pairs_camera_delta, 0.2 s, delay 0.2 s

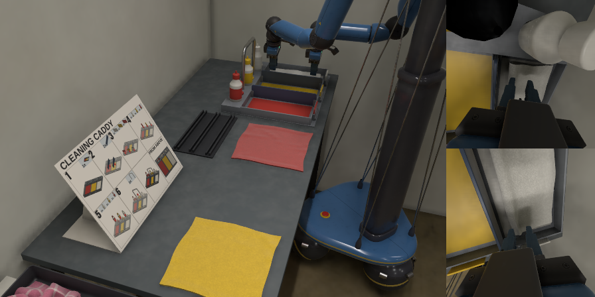R 433 -371 2004, 7 68 73, 31 -71 63, 24. L 247 -406 2058, 8 68 73, 30 -72 63, 24. Base. Camera 1708, 0 -83 -56

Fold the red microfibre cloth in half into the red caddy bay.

R: position x=+0 y=-36 z=-25 rotation rx=-2.5 ry=-0.4 rz=+0.5 | L: position x=+0 y=-36 z=-25 rotation rx=-2.2 ry=-0.3 rz=+0.4 | base forward=+0 left=+0 turn_left=+0.0
